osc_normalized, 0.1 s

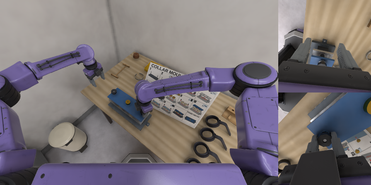R 386 -24 942, 0 0 -100, 90 43 0, 34. L 586 264 983, 0 0 -100, 83 -55 0, 66. Base. Head 0 55. Camera 122 0 1514, 58 0 -82, 0 -100 0

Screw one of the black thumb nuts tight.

[0.000, 0.000, 0.000, 0.000, 0.000, 0.000, 0.48, -0.032, -0.062, -0.006, 0.000, 0.000, 0.000, -0.40, 0.000, 0.000, 0.000, 0.000, 0.000]
